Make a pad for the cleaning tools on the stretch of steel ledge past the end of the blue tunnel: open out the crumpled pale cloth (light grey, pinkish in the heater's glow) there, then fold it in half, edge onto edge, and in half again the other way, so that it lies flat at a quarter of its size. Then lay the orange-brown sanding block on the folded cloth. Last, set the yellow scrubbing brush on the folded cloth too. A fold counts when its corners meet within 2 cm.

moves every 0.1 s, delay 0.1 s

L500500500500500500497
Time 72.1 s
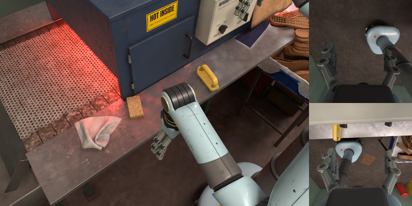C554 R593646476499600501579500561104e639616417 L511673341500600501579499561104e548620270

R501499499 L496500502500499501500
R503498499501500501500 L490501506501498501491
R507497498503500503500 L480503511502497503500
R511497497505500504500 L468506516503495505488
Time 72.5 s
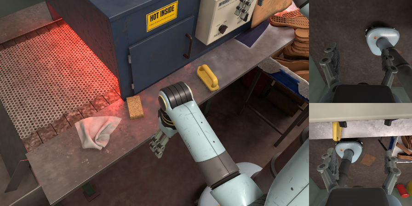C554 R594645476498600502579500561104e640616416 L508673343499600502578500563092e548620271

R515495496507500505500 L461507521504494505500
R518494495508500505500 L457507523505493506487
R519494495508500506500 L456507523505493507500
R520493495508500507500 L457507523505493507487
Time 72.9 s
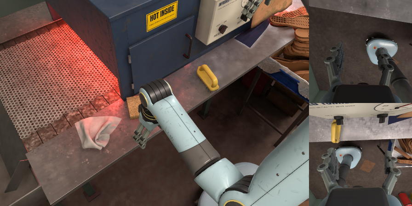C554 R600643474490599513579500561104e648621411 L491676352491599507572501570074e542621281

R521493494508500507500 L457507524505493507500
R521493494509500507500 L456507524505493507487
R521493494509500507500 L455506523505493507500
R520493494508500506500 L456506523504493507489
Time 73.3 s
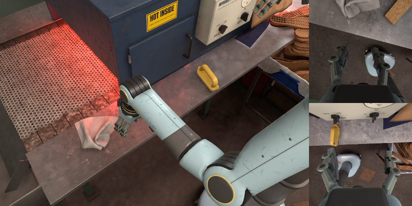C554 R609640471480594526579500561104e664626406 L472680363482598513564502577055e536621293

R518493495507500506500 L458506522504493508500
R515494497506500505500 L460506522504493507495
R511496497504500503500 L468505518504495506500
R506498498503500502500 L477503512503496504500
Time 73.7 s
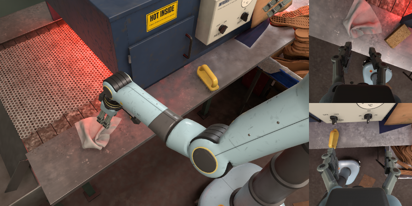C554 R617637469473589536579500561104e682626403 L454683373472595516556502583044e529619308

R503499498 L487502505
L495500502501499502500
hold
L501499500
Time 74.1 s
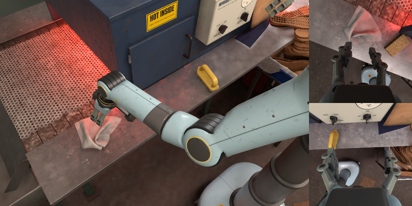C554 R618636469472588537579500561104e686626402 L450684375469593517553502585044e526616313

hold
hold
R500501500 L500499500
R500503500e501503500 Le500503499
R500504500e501505501
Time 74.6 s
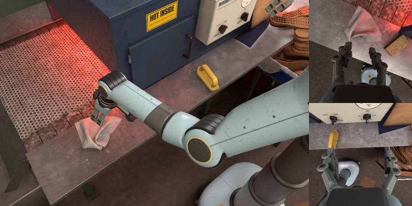C554 R618637469472588537579500561104e686626402 L450684375468593517553502585044e527617313

R500505500e501507501 Le499507498
R500507500e501508500 Le499507498
R500509500e501509500 Le499509497
R500510499e501510500 Le499510497
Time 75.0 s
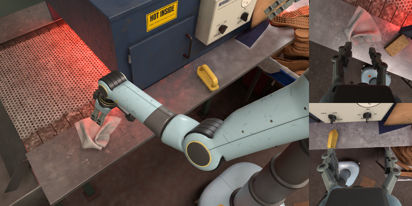C554 R618640469472588537579500561104e686628402 L450684375469593517553502585044e527619312

R500511499e501512500 Le498511497
R501512500e501513500 Le498512497
R500513500e501514501 Le497513497
R500515500e501516501 Le497514497
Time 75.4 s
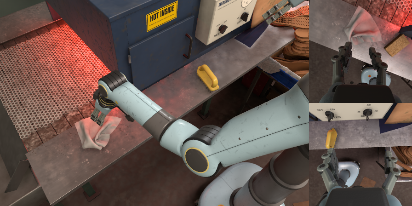C554 R618645469472588537579500561104e686633402 L450684375468593517553502585044e526624311

R500516500e501517500 L500499500e497515497
R500517500e501518500 Le496516497
R500518500e501519500 Le496516497
R500519499e501520500 Le495517498
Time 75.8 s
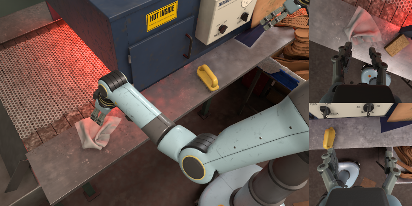C554 R618653469472588537579500561104e686641402 L450683375468593517553502585044e525631309

R500519499e501520500 Le495517498
R500520500e501520500 L500499501e495517499
R500521500e501520500 Le495516499
R500522500e501520499 Le494516499
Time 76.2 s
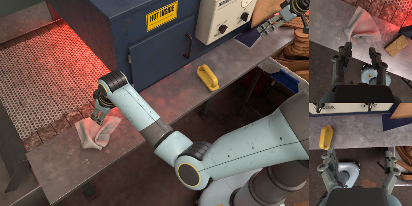C554 R618662469472588537579500561104e686649402 L450683375468593517553502585044e523638308

R501523500e502520498 Le494516499
R501523500e502520498 L500500500e494516499
R500521499e501520499 Le494516500
R500520499e500520500 Le493516500
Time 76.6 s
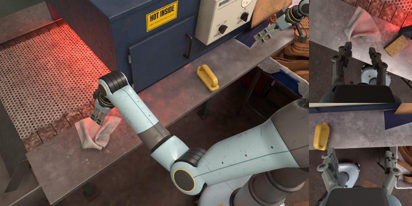C554 R618672469472588537579500561104e687658402 L450683375468593517553502585044e521645307

R500520500e501520500 Le493516500
R500519500e501520501 Le493515501
R500519500e501520501 Le493515501
R500520500e501520500 Le493515501
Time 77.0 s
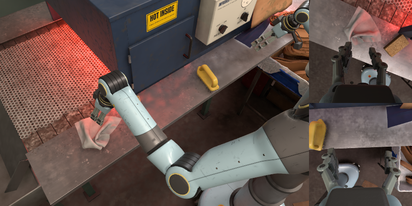C554 R618680469472588537579500561104e687667402 L450683375468593517553502585044e518652307

R500520500e501520500 Le493515502
R500519499e501520501 Le493515502
R501520499e502520501 Le492515502
R501520500e502520501 L500500500e492514503
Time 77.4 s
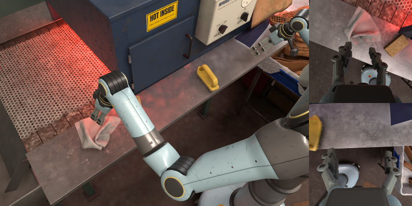C554 R618689469472588537579500561104e687676402 L450683375468593517553502585044e515659307

R500520500e501520501 Le492514503
R500520500e500520501 Le492514503
R500520500e501520501 Le492514504
R500518500e501520502 Le492513504
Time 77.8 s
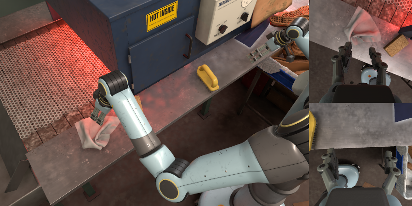C554 R618698469472588537579500561104e687685402 L450683375468593517553502585044e512665308

R500517500e501520503 Le492513504
R500516500e501520504 L500500500e492513505
R500515500e501519503 Le492512505
R500514500e501516502 Le494510504
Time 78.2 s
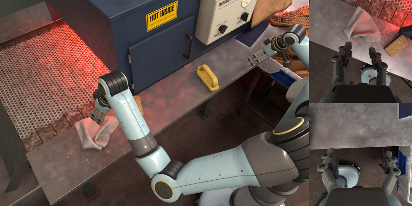C554 R618706469472588537579500561104e688693403 L450683375468593517553502585044e508671309

R500512500e501513501 L500500500e495508504
R500511500e501511501 Le496507503
R500511500e501510500 Le496507503
R500509499e501509500 Le496506503
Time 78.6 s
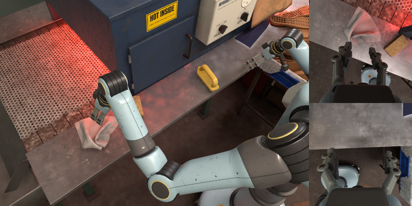C554 R618711469472588537579500561104e688699404 L450683375468593517553502585044e506675311

R500507499e501508500
R500506500e501506500
R500505500e501504500
Re500503500
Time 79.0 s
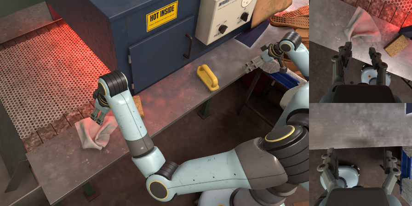C554 R618714469472588537579500561104e688703404 L450683375468593517553502585044e504677311

hold
hold
R501501500 L496507499500499499500
L491515497499498497500
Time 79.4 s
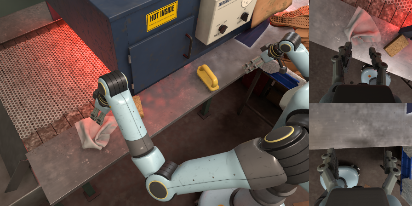C554 R618714469472588537579500561104e688704404 L449684375468593517553502585044e504677312

L484525494498496495500
L478533491498494494500
L474539490498494494500
L472541489498494495500
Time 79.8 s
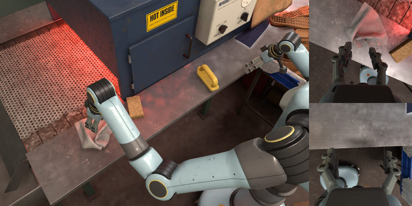C554 R618715469472588537579500561104e688703404 L441696372475596513548501588044e504677312

L472541490499494497500
L474540490500494499500
L478537491500496502500
L483534492501497504500
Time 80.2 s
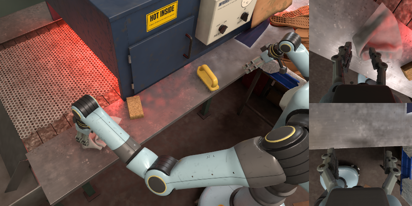C554 R618715469472588537579500561104e688703404 L430714368480597510540499592044e503676315

L490529495
L496524498
L499518500
L500512500500500501503
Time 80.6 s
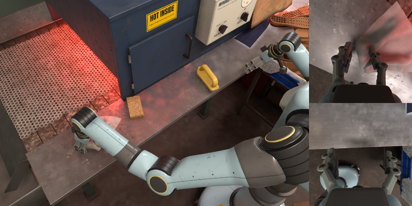C554 R618715469472588537579500561104e688703404 L426726367477597510539500592044e504677316

L500507499
L500505499500500500490
hold
L501505500500501500480
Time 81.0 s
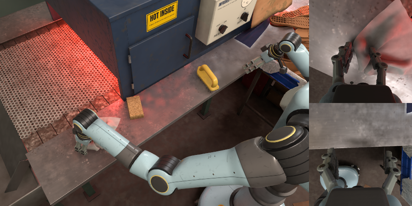C554 R618715469472588537579500561104e688703404 L426727366476597509538501592039e505678316

R499500500 L501505502501500500500
L502506503502499499490
L501506503502500499490
L501506503501501499490
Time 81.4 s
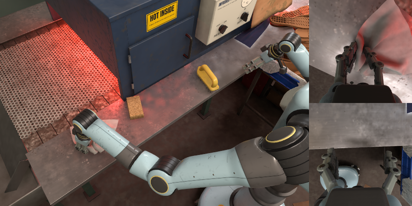C554 R618715469472588537579500561104e688704404 L425727366476597509538501592016e505678316

L501505503501500500500
L502505504502499500495
L501505503502500499495
hold
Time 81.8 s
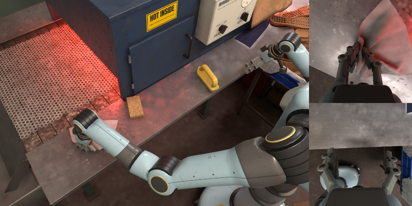C554 R618715469472588537579500561104e688704404 L426727366476597509539501592003e505678316

R500500500 L501505502501500500500
hold
hold
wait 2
L501501501
